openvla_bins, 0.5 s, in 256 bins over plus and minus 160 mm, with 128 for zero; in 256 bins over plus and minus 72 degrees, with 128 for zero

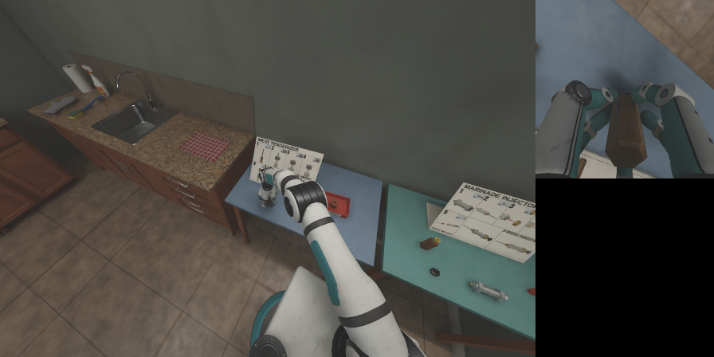R -2 138 1082, 0 62 78, -73 -53 42, 38, tips 0 -27 147, 25 -8 147, 16 22 147, -16 22 147, -27 -9 147. Base. Camera 981, 0 -62 -79

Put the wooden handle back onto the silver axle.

128 126 127 128 128 128 18 128 144 119 106 135 113 115 110 113 141 110 114 149 135 115 128 128 128
